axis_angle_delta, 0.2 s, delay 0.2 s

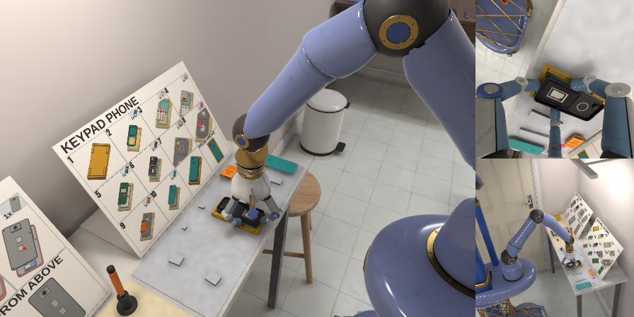R 498 29 822, -1 -1 -100, 100 0 -1, 53, tips 0 -34 138, 31 18 138, -30 18 137. Base. Camera 264 512 1467, 37 -66 -65, -88 -48 -1

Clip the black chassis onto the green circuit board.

position: 0.0 0.0 0.5; gripper: 5.6; thumb: 0.0 -0.1 0.1; index: 0.1 0.1 0.3; middle: -0.2 0.1 0.3
base: 0.0 0.0 0.0
